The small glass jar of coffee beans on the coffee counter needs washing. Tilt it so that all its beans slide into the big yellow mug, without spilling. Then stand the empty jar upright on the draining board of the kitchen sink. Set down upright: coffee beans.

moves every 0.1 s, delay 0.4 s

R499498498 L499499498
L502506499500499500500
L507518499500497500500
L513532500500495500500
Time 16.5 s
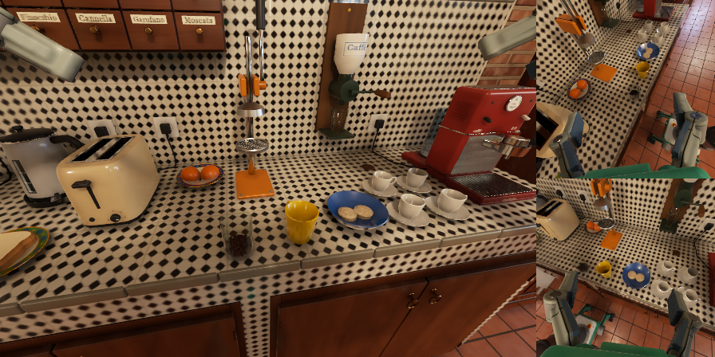C531 R575505324461566564591518537116e656523263 L447506311551568553573498432116e358493228

L518542500501493500500
L520548500501493500500
L521550500500493500500
L521551501500493500500
L521551502500493500500
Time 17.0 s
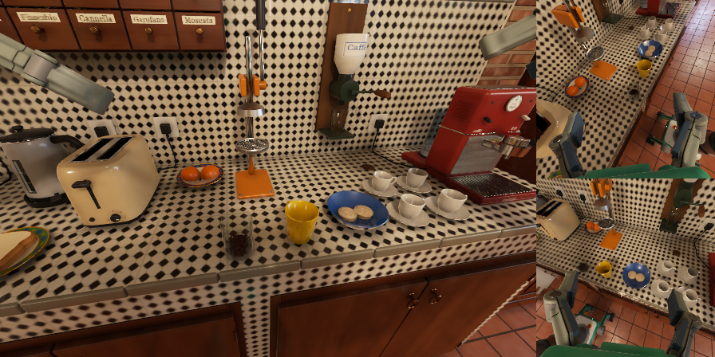C531 R575505324461566564591518537116e656523263 L451518312547568556578498437116e360492229

L521551503500493500500
L521551504500493500500e531492539
L521552506500493500500e529504549
L520551508500492500500e528515555
L519548510500492500500
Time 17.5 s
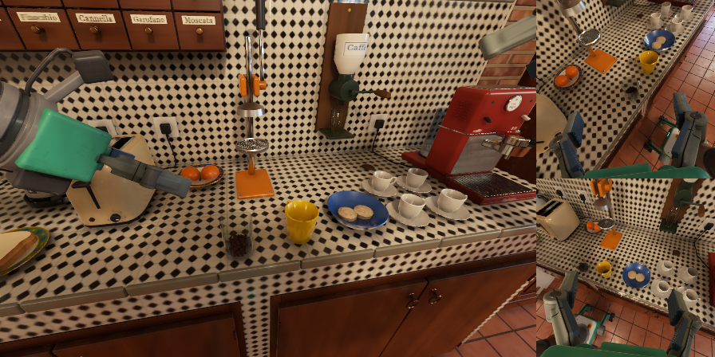C531 R575505324461566564591518537116e656523263 L461542313540568561584499446116e368485235

L518544512501492500500
L515537514501493500500
L511529514501495500500
L506517510
hold
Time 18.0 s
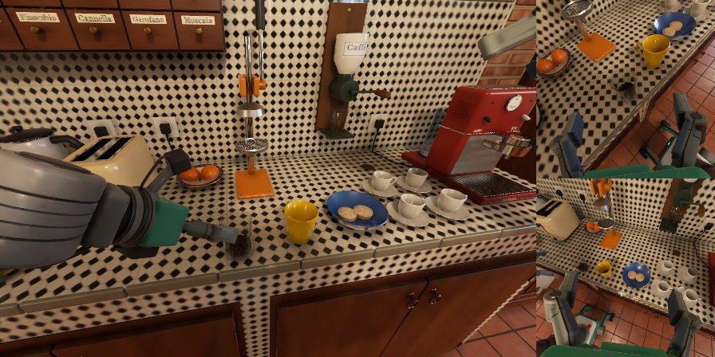C531 R575505324461566564591518537116e655523263 L472568318531569565591500458116e383488259

R498498498 L499499499
hold
hold
hold
hold
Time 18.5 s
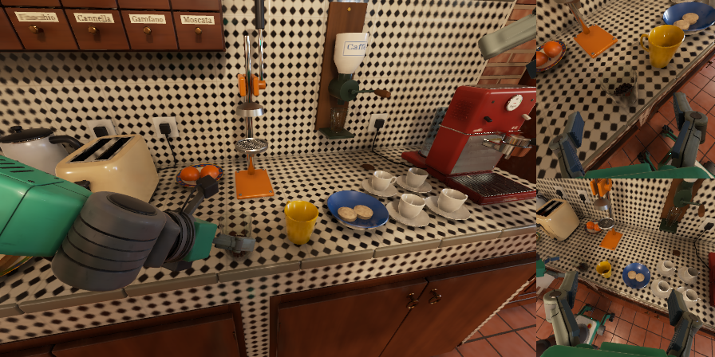C531 R575505324460566564591518537116e655523263 L476579323526569568593500463116e390497273

L499497498
hold
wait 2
L501506506
L503513512
L505519518
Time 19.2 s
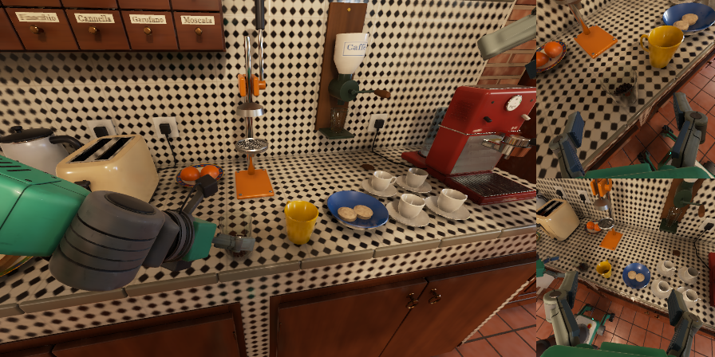C531 R575505324460566564591518537116e655523263 L476579323527569568593500463116e390496272

L506521521
L507523522
L506523522
L505521520500499499500
L505518517
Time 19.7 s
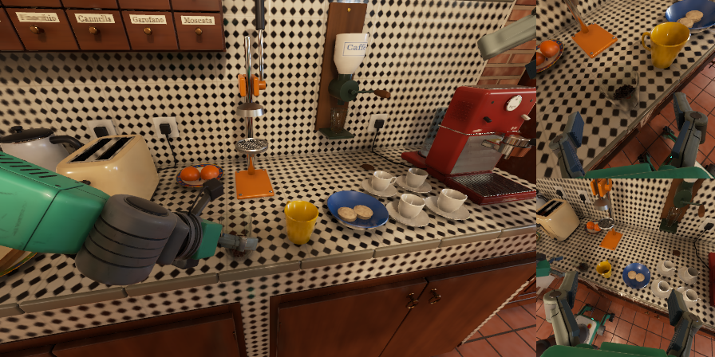C531 R575505324461566564591518537116e655523263 L477585329526569568593500463116e394502278

L504513513
L503509509
L500504504
L499501500
hold
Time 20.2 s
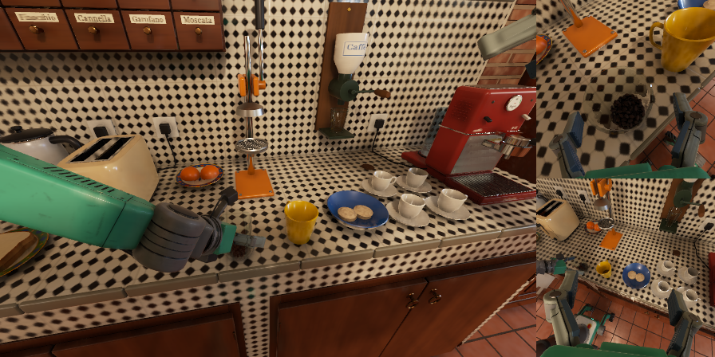C531 R575505324461566564591518537116e655523263 L480595338526569567593500464116e397511284

L499498499500500500460
L500498499500500500460
L500498499500500500460
hold
hold
L499499499500500500460
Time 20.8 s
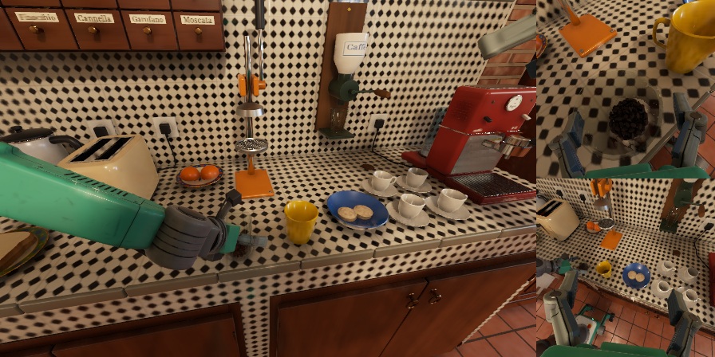C531 R575505324460566564591518537116e655523263 L481598341526569568593500464116e399514286

L499499499500500500468
hold
hold
hold
hold
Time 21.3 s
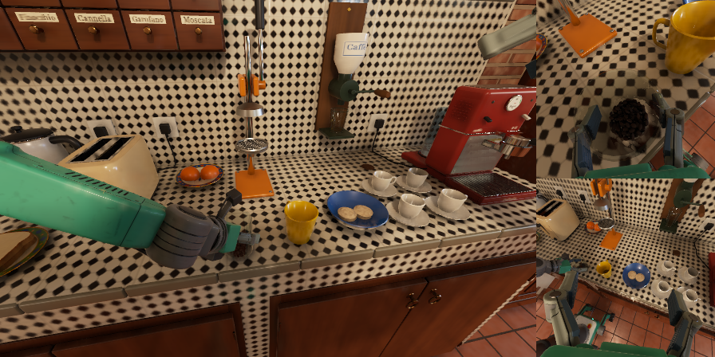C531 R575505324461566564591518537116e655523263 L481598341526569567593500464076e399513286

hold
hold
hold
hold
L500485499500501500500
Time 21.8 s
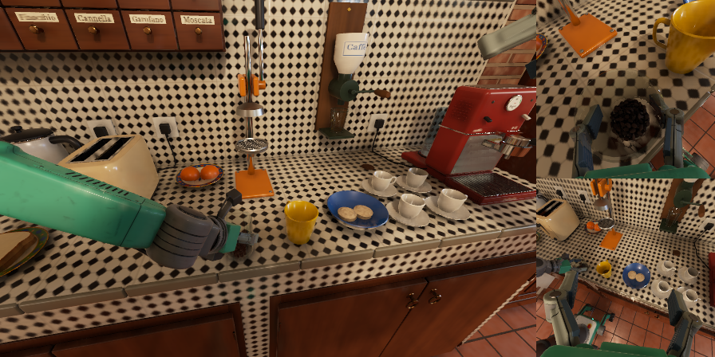C531 R575505324460566564591518537116e655523263 L481598341526569568593500464072e399513286

L501470499500503500500
L503456502500508502500
L505452503500512505500
L508455506501513509500
L510462507501512513500
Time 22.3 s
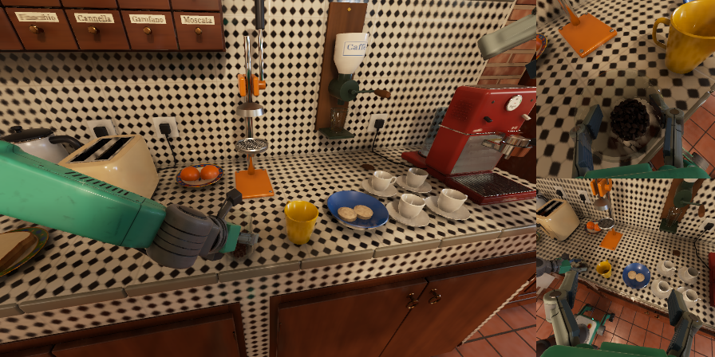C531 R575505324461566564591518537116e655523263 L482595341527569567593500463072e399509284

L511471508501512516500
L511475510502511517500
L512481510503510517500
L512485510504510517500
L511489510505510517500
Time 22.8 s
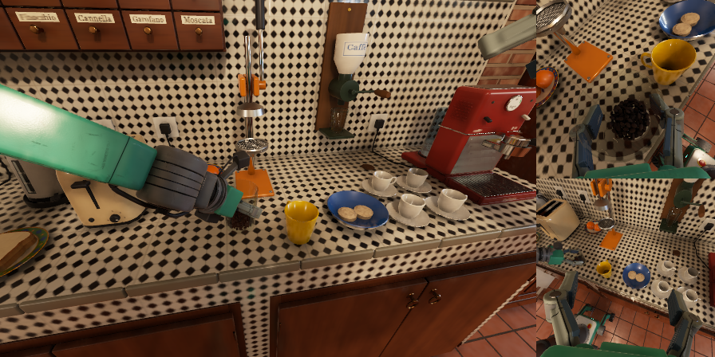C531 R575505324461566564591518537116e655523263 L485576344530572562584510447072e406491275

L511491511505509517500
L513494511506509517500
L513496511506509517500
L513498511507509516500
L512499511507508516500
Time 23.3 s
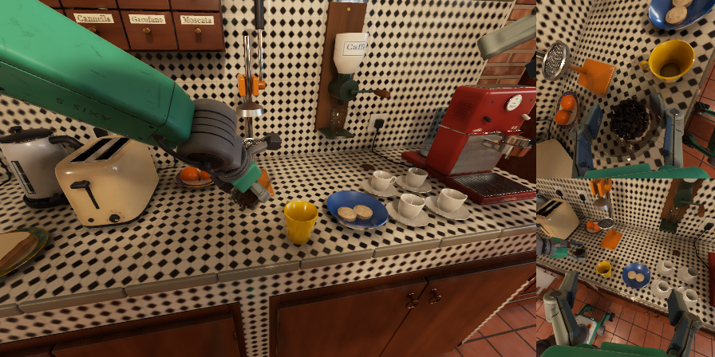C531 R575505324461566564591518537116e655523263 L491567350519577561566536434072e423482272

L512501511508508516500
L513502510509508516500e527512506
L512503510509508515500e520516510
L511503509508507514500e514519512
L508503507507506511500e509519513
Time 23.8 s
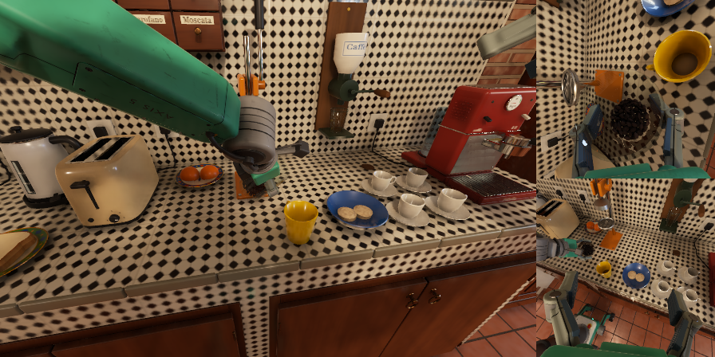C531 R575505324461566564591518537116e655523263 L498567357506574567541559431072e436484274

L506503504506505508500e505516511
L502500502504503504500e503511508
hold
hold
hold
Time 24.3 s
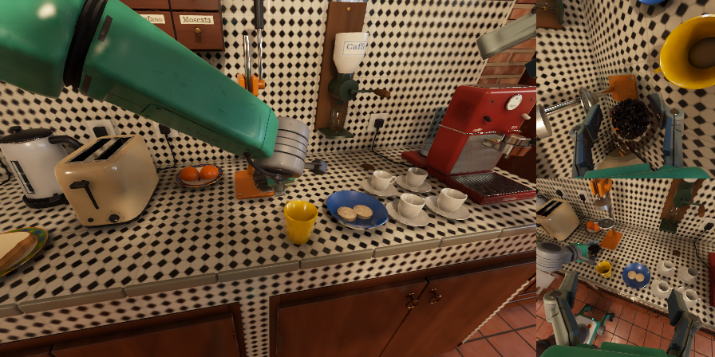C531 R574505324461566564591518537116e654522263 L504569362498565576514575436072e445491278

hold
hold
hold
hold
hold
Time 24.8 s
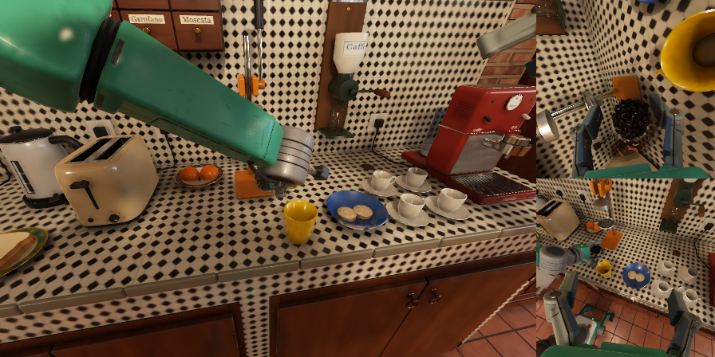C531 R574505324461566564591518537116e654522263 L505570363497562578510578438072e445493279

hold
hold
hold
hold
hold
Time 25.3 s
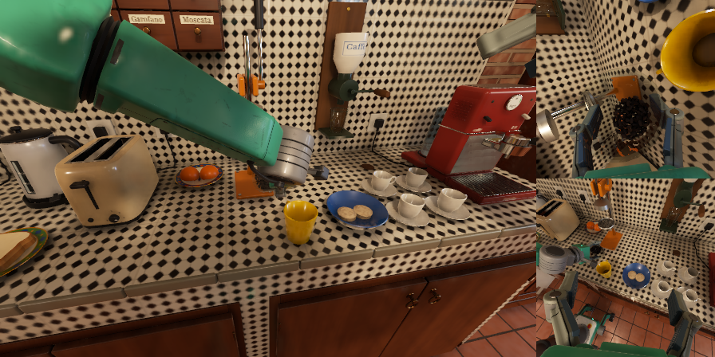C531 R574505324460566564591518537116e654522263 L505570363497562578510578438072e445493279

hold
Le495509507
Le482520517
L498498499e474531524
Le473538525
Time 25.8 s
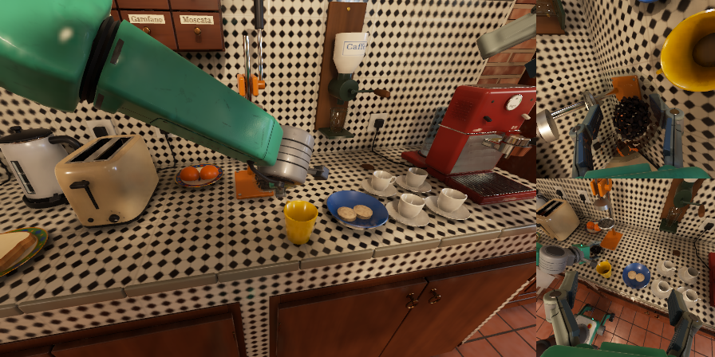C531 R574505324460566564591518537116e654522263 L505570363497562578510578438072e445493279

L498497499e476542523
Le480544520
Le484547518
L498498499e488549516
L498498499501499500500e492550513
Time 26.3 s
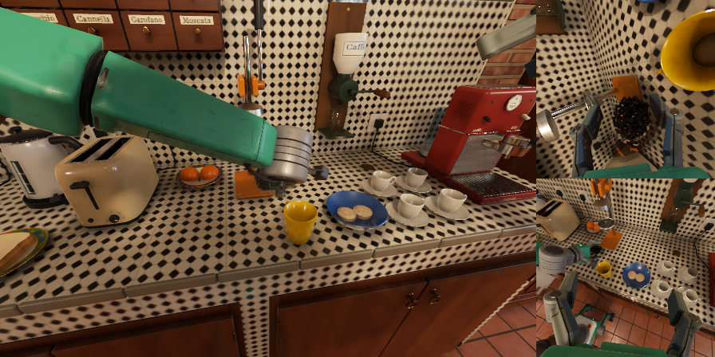C531 R574505324460566564591518537116e654522263 L505570363497563578510578438072e435503287

L498498499e497550510
Le500550507
L499498499e505549505
Re500501500 Le507550502
L499498499e510550499
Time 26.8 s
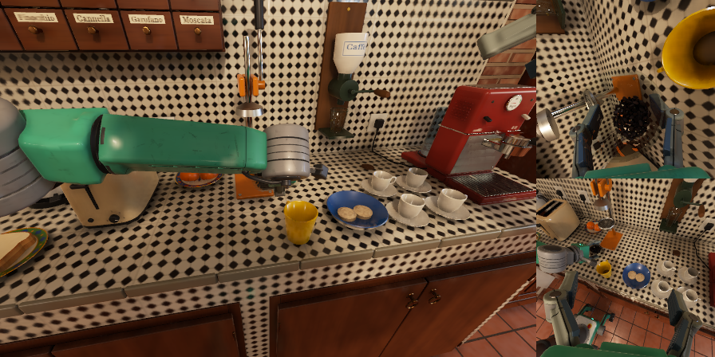C531 R574505324460566564591518537116e655523263 L505570363497563578510577437072e425526295

Le515548497
L498499498e518545495
Le521545492
L498498499e524542490
L499499499501499500500e528540487
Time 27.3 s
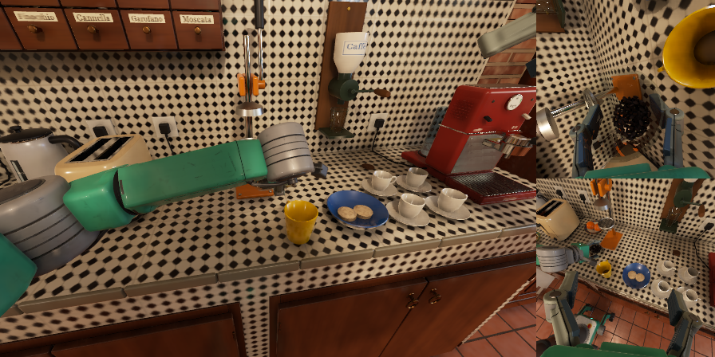C531 R574506324461566564591518537116e655523263 L505570363498563578510577437072e427557297

L499499498501499501500e529535486
L499499498504499505500e521521490
L499499497507499510500
L499499497509500514500
L498499496510500516500
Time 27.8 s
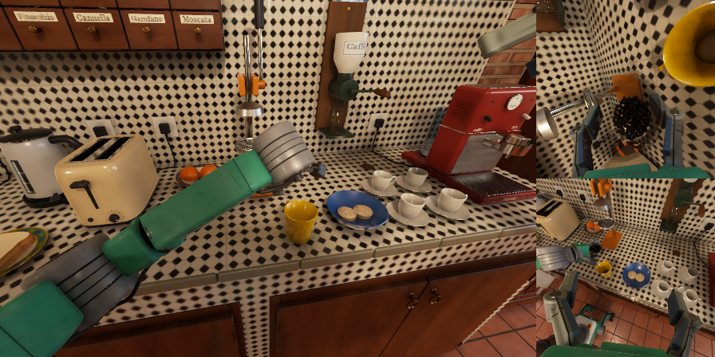C531 R574505324461566564591518537116e655522263 L505570363498563578510577438072e438577291

L499501496510500517500
L502501495510500517500
L504501495511500517500e505496501
L505500494511500516500
L505499494510500516500
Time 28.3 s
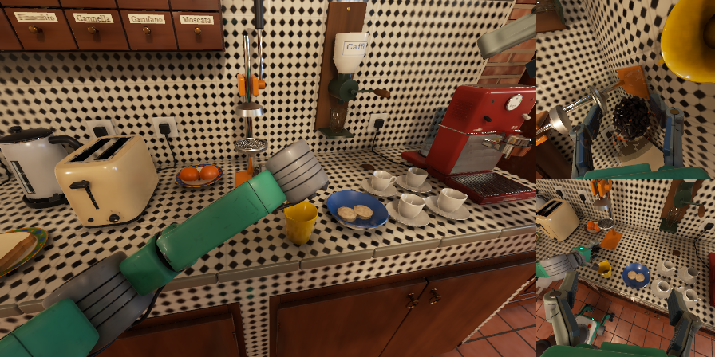C531 R574505324460566564591518537116e654522263 L504570363487552584496585447072e439578291

L505496495509500515500
L505496495508500513500
L504497495507500511500
L503497496506500510500
L503496496506500509500
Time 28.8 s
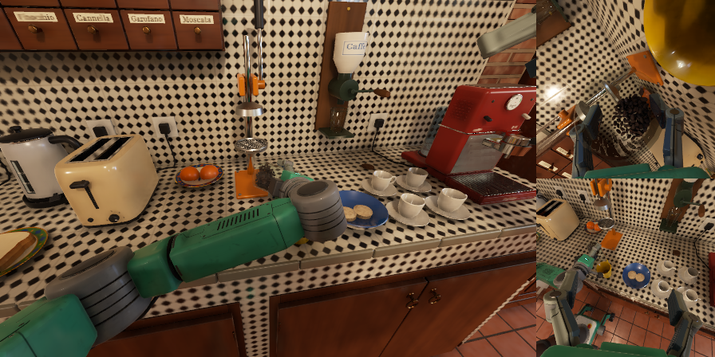C531 R574505324461566564591518537116e654522263 L506572361474530592470588463072e439576292

L503495496506500509500
L504494495506501509500
L504494495506500509500
L504495495506500508500
L504496496506500508500
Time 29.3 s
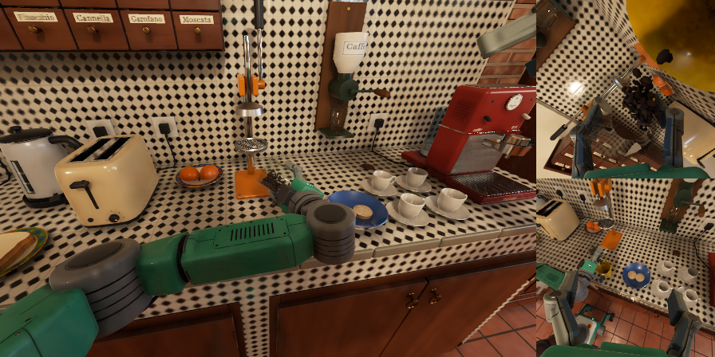C531 R574505324461566564591518537116e654522263 L509571359470511595451583475072e442572293

L503496496505500509500e506499499
L503496496505500509500
L503496495505500508500
L502496496504500506500
hold
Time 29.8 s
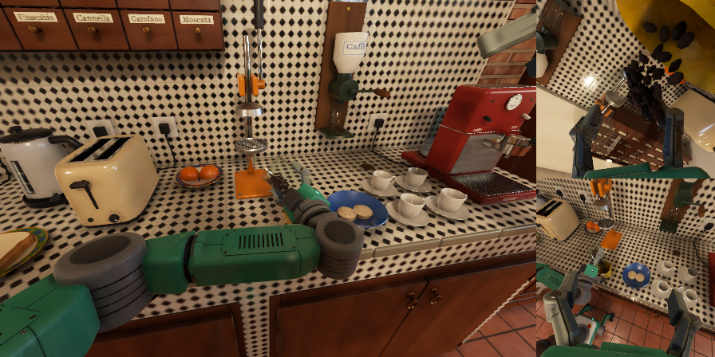C531 R574505324461566564591518537116e654522263 L511569358470497595439578483072e443570293

hold
hold
hold
hold
hold
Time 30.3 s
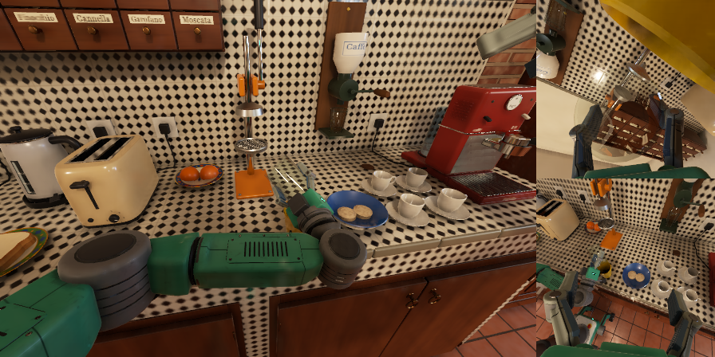C531 R574505324460566564591518537116e654522263 L513569357471487595430571488072e444569293

hold
hold
L498493499498500495500
L497488500495500490500
L496484500492500486500
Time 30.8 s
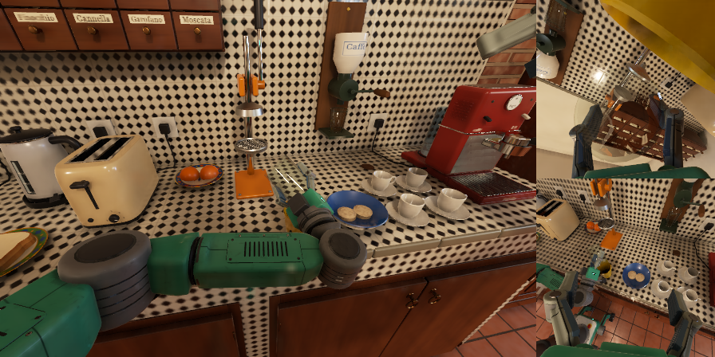C531 R574505324460566564591518537116e654522263 L513569357471487595431571488072e444569293

L496482499491500485500
L495482499491498484500
L494484499491496484500
L494485498491495484500
L494485497491495484500
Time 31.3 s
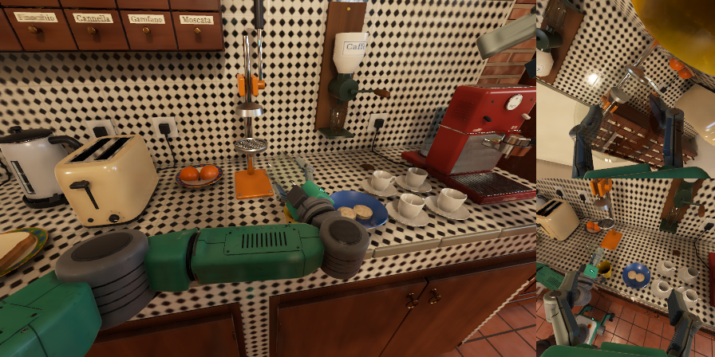C531 R574505324460566564591518537116e654522263 L512564357470500595442579482072e444568293

L493486498491495483500
L492487498492495483500e512502497
L492488497492495483500e511502497
L492489497493495483500e507495500
L492490497493495483500e502488503
